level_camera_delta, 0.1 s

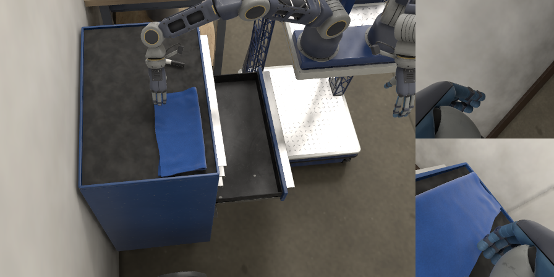R -114 1280 841, 0 100 -1, 8 -1 -100, 38, tips 13 14 104, 18 65 105, 3 65 105, -10 65 103. L 579 1082 710, 0 100 0, -12 0 99, 81, tips 13 10 103, 18 -89 104, 3 -89 105, -11 -90 102. Camera 1745, 3 88 47, 100 -3 0

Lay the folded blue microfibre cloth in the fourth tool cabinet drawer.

R511503454498501500504t500498500i500502500m500501500r500501500 L500500500500500500500
